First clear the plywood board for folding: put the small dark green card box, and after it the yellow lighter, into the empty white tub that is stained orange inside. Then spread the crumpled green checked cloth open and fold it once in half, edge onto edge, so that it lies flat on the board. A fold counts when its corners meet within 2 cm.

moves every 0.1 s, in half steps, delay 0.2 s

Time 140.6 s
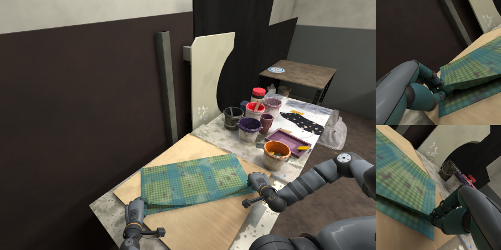C536 R569687385506590544484458589000t515542625i524548625m505547625r490543556l478542551e623612349 L446687359500580560522558422000t516456623i524445626m506448624r490457556l478458551e489646263

Rt500482500i501518500m500519501r500498507l501499507 L501494498t499519502i500487500m501486502r500501505l500501504
R501496498i499513499m500512500r500499505 L501494498t499512501i500492500m500492501
Rt500494500i499505499m500504500r500500502l500500502 L503494499i500497500r500500502l500500502
Rt500499500r500500502l500500501 Lt500501500
R503498499 Lr500500502
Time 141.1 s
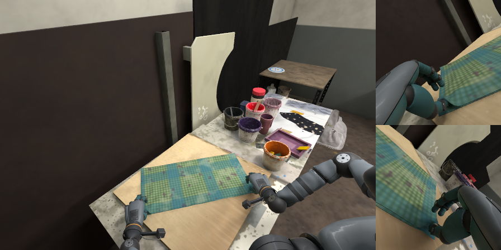C536 R569686385506590544484458589027t515526624i524568625m506568625r490540565l479539559e623612349 L446686359500580560522558422027t515474624i524432625m507432625r490459563l478460556e489645262

Lr500500502l501500501
hold
R502498495 L502496495l500500501
R505494483 L504492482
R511490470 L506490467
R513486464 L506486461e500488470
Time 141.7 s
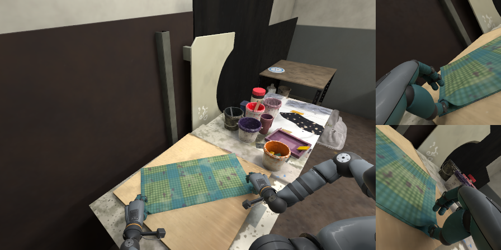C536 R569686384506590543484458589027t515526624i523568625m506568625r490540566l479539560e623611349 L446685358500580560522558422028t515475624i524432625m506432625r490459566l478461559e489645260

R513484464 L506482461
R514474467498500499500 L503472464498502499500
R516460468496502500500 L500460465496502498500
R519438471494502499500 L496438465495500498500
R524420471492502499500 L494420464492500499500
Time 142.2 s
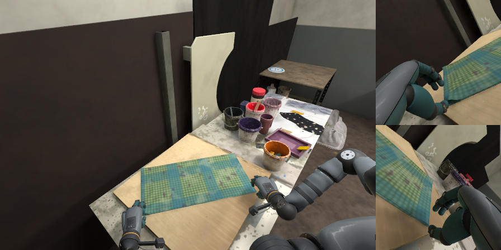C536 R573679375506590542484459590027t515526624i523568625m506568625r490540566l479539560e626607349 L447679348501581559522557421028t515475624i524432625m506432625r490459566l478461560e489639250

R525412472490500498500 L494412464492502499500e484442467
R524412471490500498500 L493412466492504499500e495464476
R524412471492502499500 L491412466490502498500e501478483
R523416473492502499500 L493416466490500498500e502488490
R520432480492500499500 L493434471494500499500e501498498
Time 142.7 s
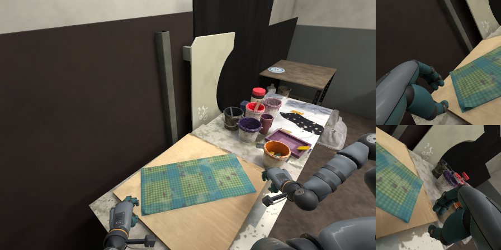C536 R579656367507593535484467593027t515526624i523568625m506568625r490540566l479539560e636590349 L444656338503586552521550416028t515475624i524432625m506432625r490459566l478461560e487626241

R514454484494500499500 L496454479496502498500e498502504
R508476491 L499474488e498504505
R503492497
hold
hold
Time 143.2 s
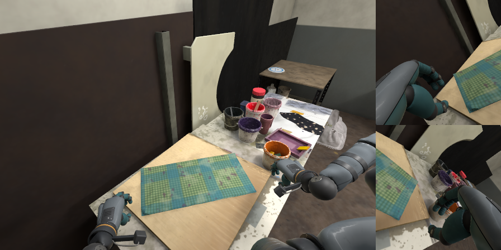C536 R582645363508595531485471594027t515526624i523568625m506568625r490540566l479539560e642583346 L443645333504587549522547414028t515475624i524432625m506432625r490459566l478461560e487626241

hold
L503498499
hold
hold
hold
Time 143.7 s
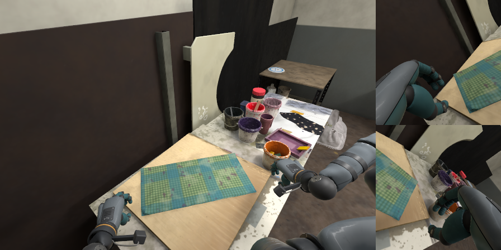C536 R582645363508595531485471594027t515526624i523568625m506568625r490540566l479539560e641583346 L443645333504587549522547414028t515475624i524432625m506432625r490459566l478461560e487626241

hold
hold
hold
hold
hold
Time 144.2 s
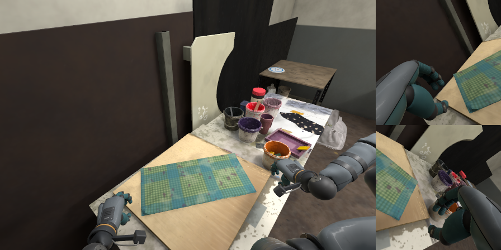C536 R582645363508595531485471594027t515526624i523568625m506568625r490540566l479539560e641583346 L443645333504587549521547414028t515475624i524432625m506432625r490459566l478461560e487626241

done
